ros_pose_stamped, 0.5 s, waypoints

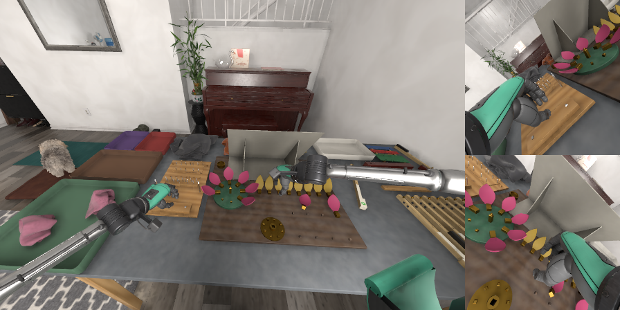R 440 -325 136, 4 3 -100, 98 -19 3, 22, tips 15 22 124, 15 73 125, 7 44 74, -10 40 66, -21 39 59. L 545 74 80, 34 -25 -91, -72 55 -42, 15, tips 15 -31 125, 21 -62 126, 4 -62 126, -12 -62 122, -28 -65 109. Base. Camera 108 -27 592, 76 -25 -60, -30 -95 2
right_pose: {position: {x: 0.4403, y: -0.3250, z: 0.1363}, orientation: {x: 0.771, y: 0.636, z: 0.025, w: 0.000}}
right_gripper: {position: 0.0216}
right_thumb: {thumb_x: 0.0147, thumb_y: 0.0216, thumb_z: 0.1244}
right_index: {index_x: 0.0151, index_y: 0.0727, index_z: 0.1255}
right_middle: {middle_x: 0.0066, middle_y: 0.0436, middle_z: 0.0742}
right_ring: {ring_x: -0.0100, ring_y: 0.0401, ring_z: 0.0663}
right_little: {little_x: -0.0212, little_y: 0.0386, little_z: 0.0591}
left_pose: {position: {x: 0.5445, y: 0.0743, z: 0.0804}, orientation: {x: -0.431, y: 0.876, z: -0.192, w: 0.097}}
left_gripper: {position: 0.0154}
left_thumb: {thumb_x: 0.0152, thumb_y: -0.0315, thumb_z: 0.1246}
left_index: {index_x: 0.0210, index_y: -0.0620, index_z: 0.1257}
left_middle: {middle_x: 0.0041, middle_y: -0.0619, middle_z: 0.1255}
left_ring: {ring_x: -0.0125, ring_y: -0.0623, ring_z: 0.1217}
left_little: {little_x: -0.0276, little_y: -0.0645, little_z: 0.1091}
base: {forward: 0.0000, left: 0.0000, turn_left: 0.000}

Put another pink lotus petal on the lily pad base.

right_pose: {position: {x: 0.4167, y: -0.3899, z: 0.1371}, orientation: {x: 0.570, y: 0.819, z: 0.052, w: -0.048}}
right_gripper: {position: 0.0209}
right_thumb: {thumb_x: 0.0144, thumb_y: 0.0219, thumb_z: 0.1248}
right_index: {index_x: 0.0150, index_y: 0.0718, index_z: 0.1263}
right_middle: {middle_x: 0.0065, middle_y: 0.0432, middle_z: 0.0735}
right_ring: {ring_x: -0.0100, ring_y: 0.0401, ring_z: 0.0664}
right_little: {little_x: -0.0208, little_y: 0.0387, little_z: 0.0588}
left_pose: {position: {x: 0.5445, y: 0.0743, z: 0.0805}, orientation: {x: -0.431, y: 0.876, z: -0.191, w: 0.097}}
left_gripper: {position: 0.0147}
left_thumb: {thumb_x: 0.0152, thumb_y: -0.0316, thumb_z: 0.1246}
left_index: {index_x: 0.0210, index_y: -0.0616, index_z: 0.1257}
left_middle: {middle_x: 0.0041, middle_y: -0.0622, middle_z: 0.1255}
